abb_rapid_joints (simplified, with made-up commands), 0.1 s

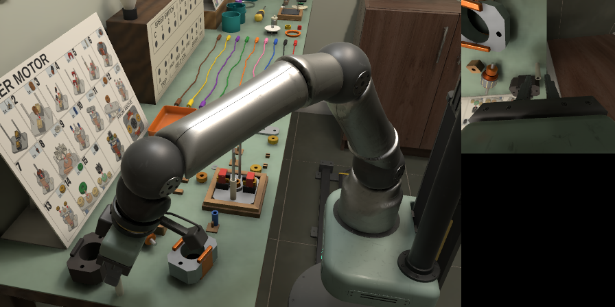R joints -55 31 -3 67 -16 69 -123, 472 474 62, 36 0 -93, 0 100 0, 26. Torso joints 249. Camera 210 873 597, 17 -80 -58, -98 -20 0
MoveAbsJ [-55.5,31.1,-3.4,67.3,-15.9,69.3,-123.4], v10, fine, tool0;
g_MoveTo 26.3;
Set_torso [249.3];

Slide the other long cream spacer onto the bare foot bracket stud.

MoveAbsJ [-55.5,31.3,-3.3,69.3,-16.1,67.2,-122.7], v100, fine, tool0;
